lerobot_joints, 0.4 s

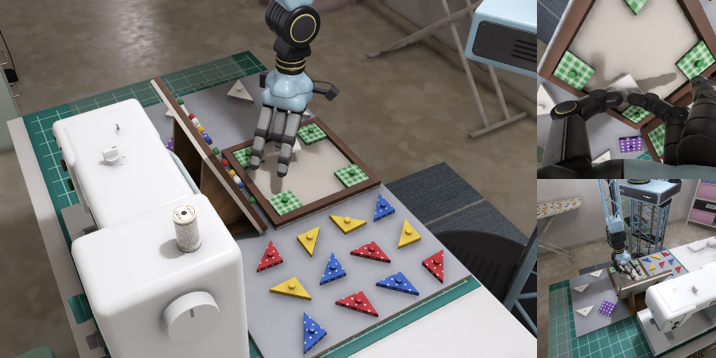R joints -20 58 4 123 -38 -2 -40, 501 214 80, -1 7 -100, -19 98 7, 6, tips 0 -18 158, 30 108 169, 0 11 160, -30 109 170. Torso joints 671. Camera 7 1019 863, 41 -60 -69, -84 -55 -2
{"j1.pos": -20.0, "j2.pos": 57.7, "j3.pos": 3.8, "j4.pos": 122.8, "j5.pos": -38.3, "j6.pos": -1.6, "j7.pos": -40.5, "grip.pos": 4, "thumb_x.pos": 0.0, "thumb_y.pos": -17.5, "thumb_z.pos": 158.0, "index_x.pos": 30.3, "index_y.pos": 107.9, "index_z.pos": 169.1, "middle_x.pos": 0.0, "middle_y.pos": 11.4, "middle_z.pos": 160.0, "ring_x.pos": -30.3, "ring_y.pos": 108.5, "ring_z.pos": 169.5, "t1.pos": 671.0}

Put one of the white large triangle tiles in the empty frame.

{"j1.pos": -18.5, "j2.pos": 59.0, "j3.pos": 11.6, "j4.pos": 118.3, "j5.pos": -52.2, "j6.pos": 7.3, "j7.pos": -55.4, "grip.pos": 0, "thumb_x.pos": 0.0, "thumb_y.pos": -16.1, "thumb_z.pos": 157.0, "index_x.pos": 30.3, "index_y.pos": 108.0, "index_z.pos": 169.0, "middle_x.pos": 0.0, "middle_y.pos": 8.4, "middle_z.pos": 157.8, "ring_x.pos": -30.3, "ring_y.pos": 108.8, "ring_z.pos": 169.0, "t1.pos": 671.0}
